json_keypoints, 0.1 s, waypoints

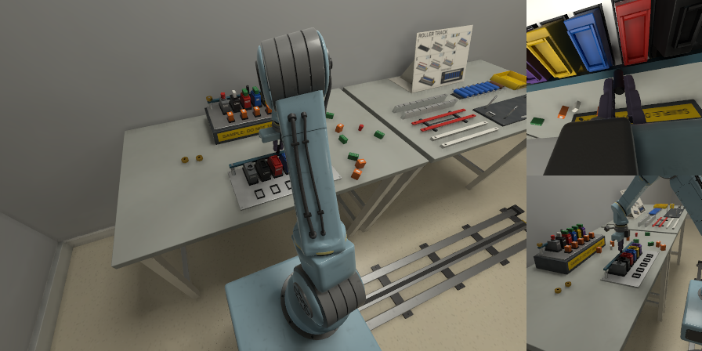R 537 -105 91, 1 1 -100, 0 100 1, 13. Base. Head -20 50. Camera 12 158 616, 60 -23 -77, -35 -94 0
{"arm": {"points": [535.9, -106.6, 210.7, 537.1, -121.9, 90.6, 537.1, -89.1, 90.9]}, "base": [0.0, 0.0, 0.000], "head": [-0.358, 0.872]}

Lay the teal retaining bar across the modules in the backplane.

{"arm": {"points": [535.9, -104.9, 200.9, 536.9, -115.5, 80.9, 537.0, -95.4, 80.9]}}
